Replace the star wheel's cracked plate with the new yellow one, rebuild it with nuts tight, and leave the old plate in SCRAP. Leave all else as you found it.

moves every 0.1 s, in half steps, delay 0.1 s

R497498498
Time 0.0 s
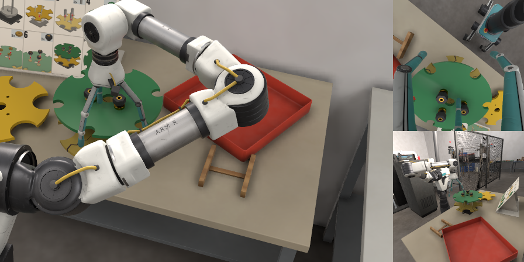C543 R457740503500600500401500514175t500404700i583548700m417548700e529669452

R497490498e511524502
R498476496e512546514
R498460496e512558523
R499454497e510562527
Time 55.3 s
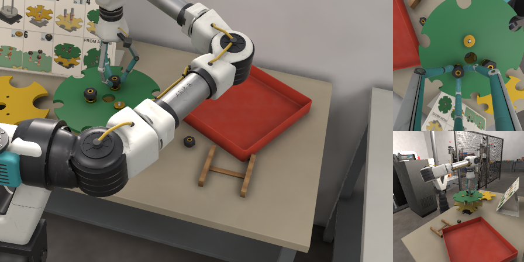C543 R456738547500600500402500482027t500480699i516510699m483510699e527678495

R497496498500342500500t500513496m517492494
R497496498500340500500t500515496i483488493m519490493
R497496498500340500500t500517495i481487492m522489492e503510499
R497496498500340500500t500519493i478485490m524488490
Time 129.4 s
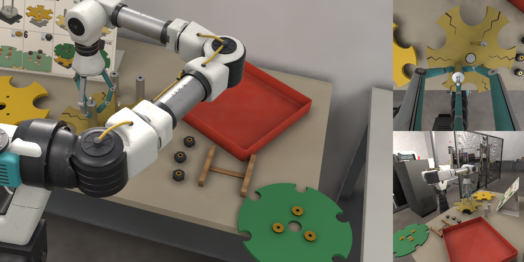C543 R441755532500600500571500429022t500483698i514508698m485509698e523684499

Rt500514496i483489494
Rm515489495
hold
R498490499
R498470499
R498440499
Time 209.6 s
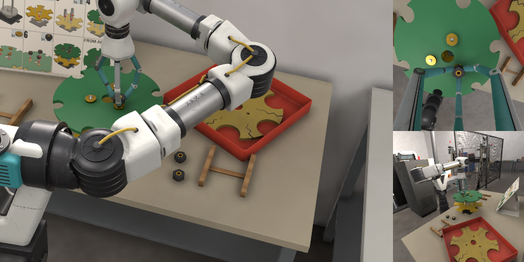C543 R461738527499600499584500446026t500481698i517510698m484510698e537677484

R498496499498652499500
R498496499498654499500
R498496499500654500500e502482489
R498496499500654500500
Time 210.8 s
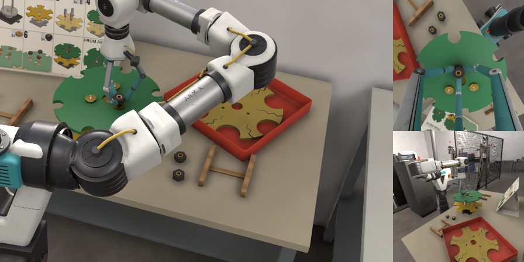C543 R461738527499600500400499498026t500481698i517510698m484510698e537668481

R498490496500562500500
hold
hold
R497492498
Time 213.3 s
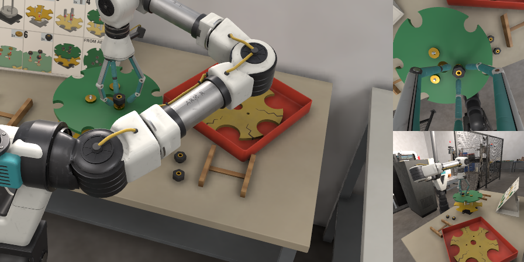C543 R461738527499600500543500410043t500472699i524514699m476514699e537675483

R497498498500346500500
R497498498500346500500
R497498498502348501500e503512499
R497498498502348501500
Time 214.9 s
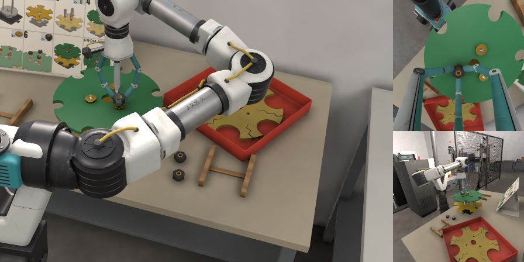C543 R461738527500600499502501600026t500481698i516510698m483510698e537683486

R497496498498654499500i478487491
R498496499498658499500e505488491
R498496499500660500500
R497498498500660500500
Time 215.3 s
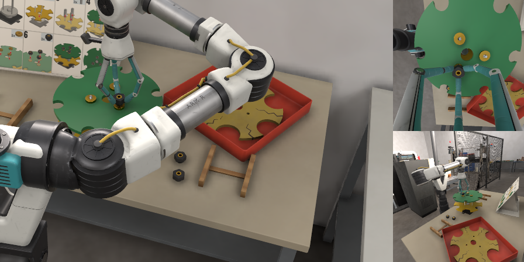C543 R461738527500600499576501565026t500481698i517510698m484510698e537681485

R497498498500660500500e507488488
R497498498500660500500
R497498498498660499500
R497498498498662499500
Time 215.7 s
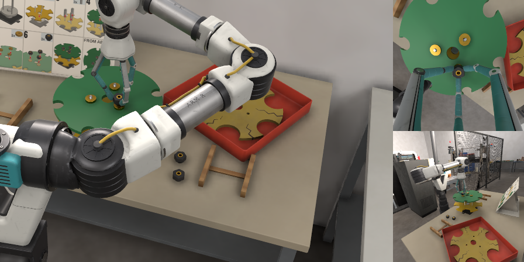C543 R461738527499600499598501482026t500481698i517510698m484510698e537679484

R498496499498662499500e503480490
R497496498498660499500
R497496498499660497500
R497498498500660500500
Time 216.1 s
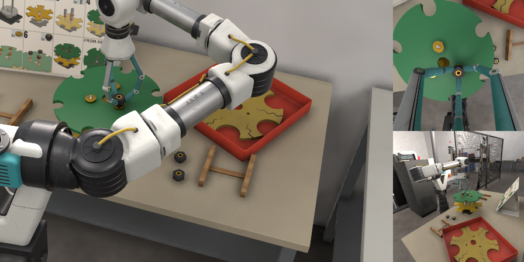C543 R461738527499600499548500412026t500481698i517510698m484510698e537676483

R497498498500660500500e503482488
R498498499500660500500
R498496499498660499500t500515495i477489491
R498498499498662499500
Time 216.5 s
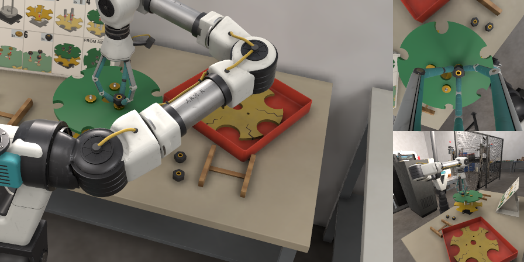C543 R461738527499600500462500408026t500481698i517509698m484510698e537673482

R497498498498662499500e501480491
R497498498498660499500
R497496498498660499500
R497496498498660499500
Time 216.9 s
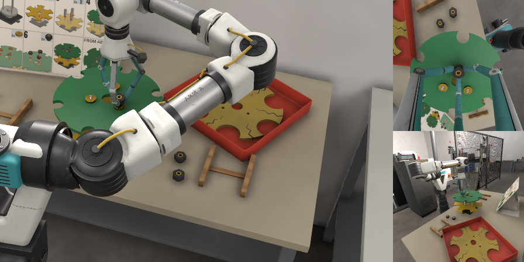C543 R461738527499600500404499472026t500481698i516510698m484510698e537669482

R497498498500634500500t500507498i488494496m511494496
R497498498500586500500t500499500i500499500m500499500
R497498498500542500500i501501500m499500500
Rt500499500i501501500m499501500
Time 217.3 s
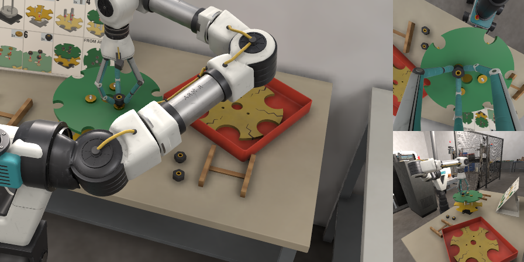C543 R461738527499600500408499539029t500479698i518510699m482510699e537667481

Rt500499500i501502500m499501500
Rt500498500i502502500m498501500
Rt500496500i503502500m497501500
Rt500497500m497502500
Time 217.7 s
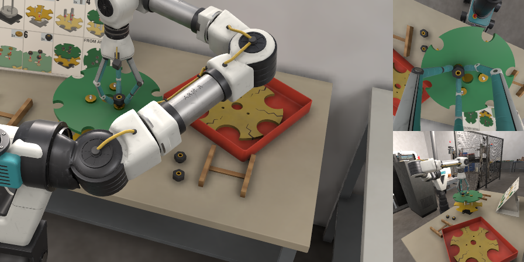C543 R461738527499600500409500541033t500477698i520512699m481512699e537667481

Ri503501500m497502500
Rt500498501i503501501m497502501
hold
Rt500498501
Rm499500500
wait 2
R498496499500452500500e505504496
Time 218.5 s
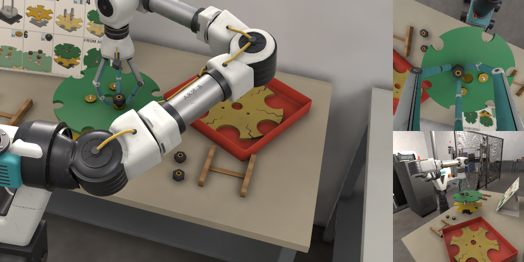C543 R461738527499600500409500541043t500472699i524514700m476514699e537667481

R498496499500402500500
R498496499502362501500
R498498499502346501500e508518498
R498498496502342501500
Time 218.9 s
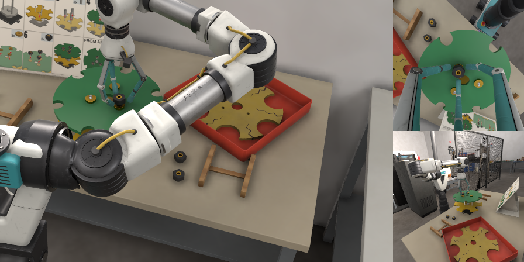C543 R461738527499600499400499502043t500472699i524514700m476514699e537668481

R498498496503340499500
R497498498503340499500
R498498499502338501500
R498498499500338500500e505522503
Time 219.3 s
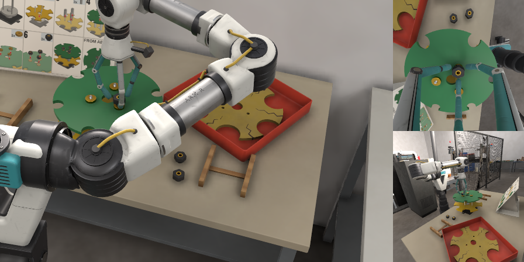C543 R461738527499600500435499424043t500472699i524514700m476514699e537671482

R498498499500338500500
R497498498502340501500
R497498498502340501500e504518500
R498498499502340501500
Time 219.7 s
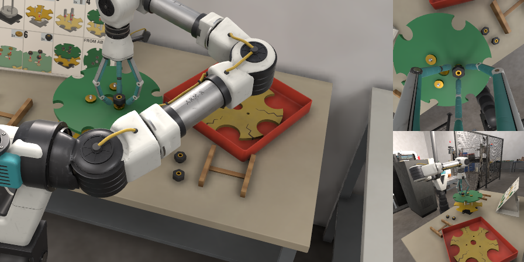C543 R461738527499600499520499402043t500472699i524514700m476514699e537675483

R497498498502338501500
R497498498502338501500e501516503
R497498498502338501500
R498498496502340501500
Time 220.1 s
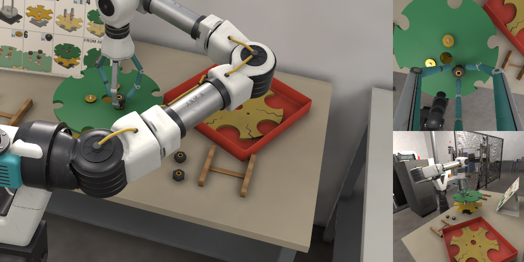C543 R461738527499600499589500454043t500472699i524514700m476514699e537677484

R497498498502340501500
R498498499502340501500e503514499
R498498499501338498500
R498496499503338499500
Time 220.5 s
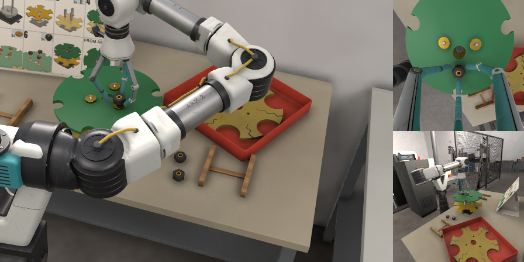C543 R461738527499600499591501540043t500472699i524514700m476514699e537680485

R497498498500338500500t500503500i497499500m502499500
R497498498500340500500t500508500i492496500m507496500e502516501
R497498498500346500500t500510500i495497500m509495500
R497498498500380500500t500505500i496497500m504498500
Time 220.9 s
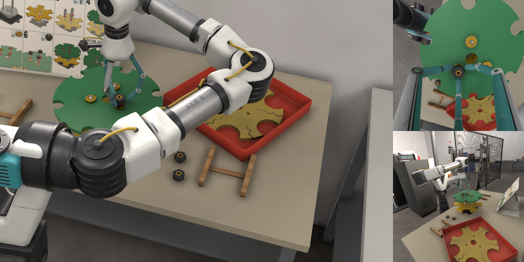C543 R461738527500600499525501597037t500476699i521512700m478513699e537682486

R497498498500426500500t500501500
R498498499500506500500t500507497i490494496m510495496
R498498499500578500500t500514495i482490493m519490493e505490491
R498498499500628500500i484491494m518490494
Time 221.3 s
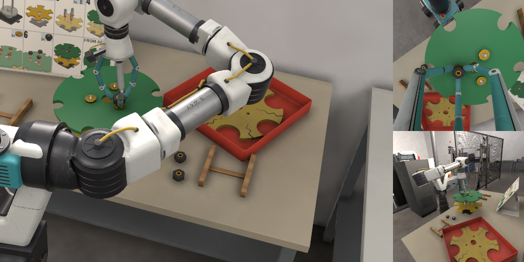C543 R461738527500600499478501598028t500480699i517510699m482510699e537684486

R498496499500650500500i483492494m515489494
R497496498498658499500
R497496498498660499500e505488491
R497496498498660499500
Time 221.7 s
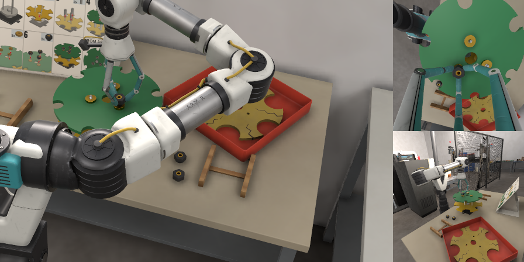C543 R461738527500600499550501586026t500481699i517509699m483510699e537682485

R497496498501660498500
R498496499501662498500e506488490
R498496499499662497500
R498498499498662499500e503482490
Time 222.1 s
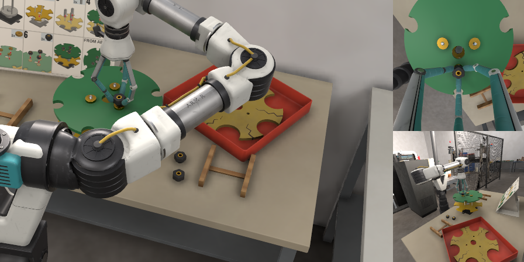C543 R461738527500600499599501515026t500481699i517509699m483510699e537679485

R497498498500662500500
R498496496500662500500
R498496496500660500500
R497498498498660499500e505486491
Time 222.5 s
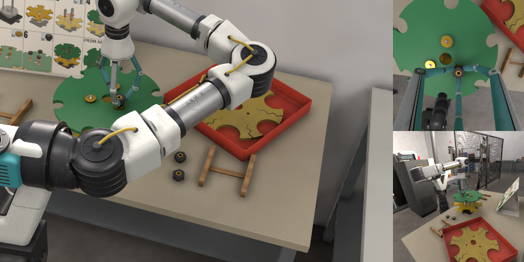C543 R461738527499600500573500432026t500481699i517509699m483510699e537676484

R497496498498660499500i483493494m515488494
R497496498498662499500
R497496498498662499500e503484490
R497496498500662500500
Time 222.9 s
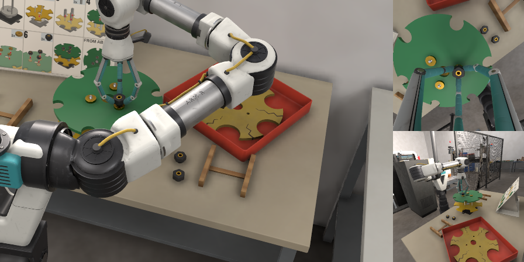C543 R461738527499600499493499400026t500481699i517510699m483510699e537674483

R497498498500662500500
R497496498498662499500e502478489
R497498498498662499500t500514496i480492493m517487493
R497496498498660499500t500512496i483493494m515488494
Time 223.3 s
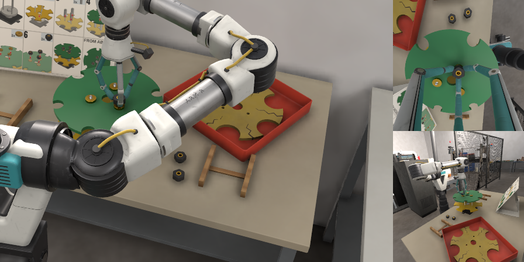C543 R461738527499600500418499443026t500481699i517510699m483510699e537671482

R497496498499654497500t500510497i486494495m512490495
R497496498500622500500t500503499i496498499m504497499
R497496498500582500500t500499500i501500500m500501500
R498498499500544500500t500499500i501501500m499501500
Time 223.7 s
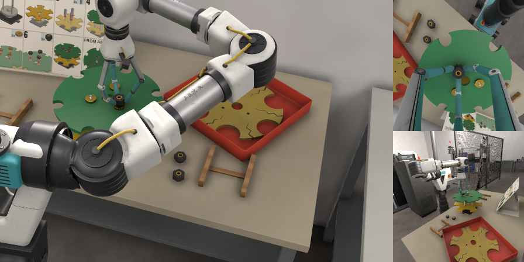C543 R461738527500600500403500523027t500480699i517510699m483510699e537668481

R498498499t500499500i501501500m498501500
Rt500498500i502502500m498500500
Rt500494500i505504500m495502500
Rt500494500
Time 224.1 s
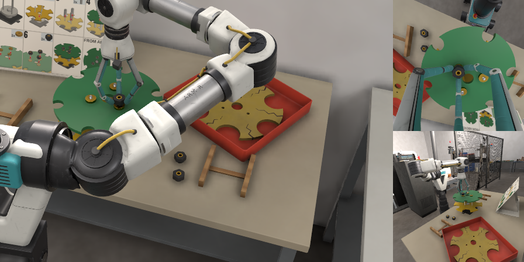C543 R461738527500600500409500541032t500478699i519511699m481511699e537667481

Rm496502500
R497498498500492500500
R497498498500450500500i501500500e504506498
R497498498502402501500
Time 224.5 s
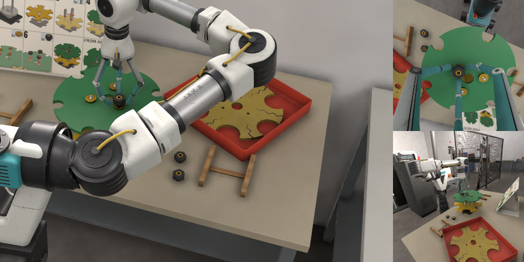C543 R461738527500600500409500541043t500472699i524514699m476514699e537667481

R498498499502364501500
R498498499502348501500e508520498
R498498499502342501500
R498496499503340499500
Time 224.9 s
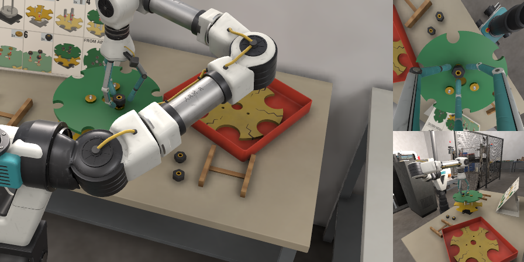C543 R461738527499600500402499479044t500472699i524514699m476514699e537670481

R498498496501338498500
R498498496501338498500e505520503
R497498498500338500500
R497496498502338501500
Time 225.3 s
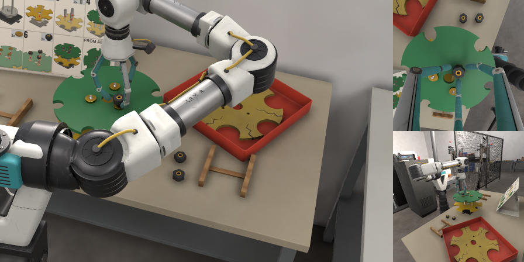C543 R461738527499600500465499406044t500472699i524514699m476514699e537673483

R498498499502338501500e503520502
R498498499502340501500
R498498499500340500500
R497498498502338501500e502514501
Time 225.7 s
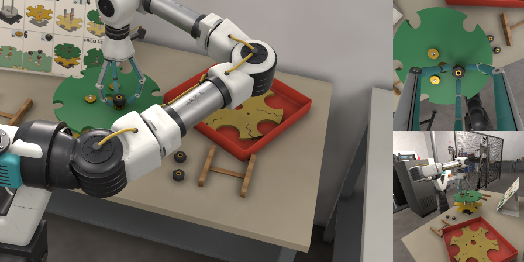C543 R461738527499600499542500409044t500472699i524514699m476514699e537676483

R497498498502338501500
R497498498502338501500
R498498496500338500500
R498498499500338500500
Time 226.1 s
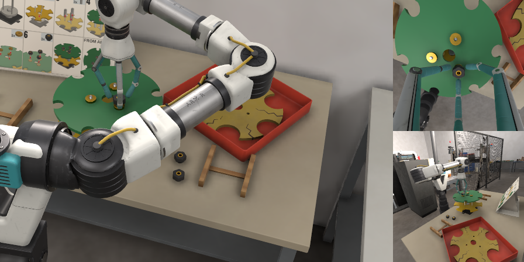C543 R461738527499600499597501476044t500472699i524514699m476514699e537678484

R498498499502338501500e502518501
R498498499502340501500
R497498498502340501500e504510498
R497498498500338500500t500501500i498499500m502499500
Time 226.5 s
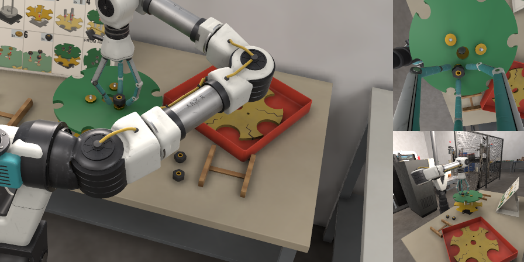C543 R461738527500600499572501569044t500472699i524514699m476514699e537681485

R497498498500338500500t500507500i493496500m507496500
R497498498500344500500t500502501i499500500m501500500
R498498499502378501500t500505499i493496498m507496498
R497498498502426501500t500501500i498499500m502499500
